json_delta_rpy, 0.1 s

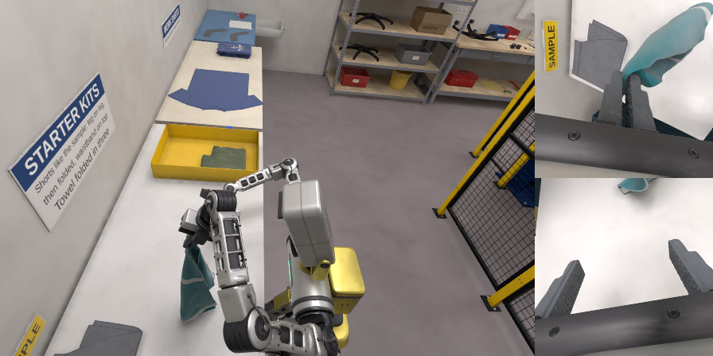R 350 -260 926, 7 81 -58, 100 -1 10, 90. L 428 11 1274, 44 -1 -90, -90 1 -44, 6. Base. Camera 295 496 2010, -9 -72 -68, -99 3 11

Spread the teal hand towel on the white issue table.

{"left": {"grip": 0.07}}
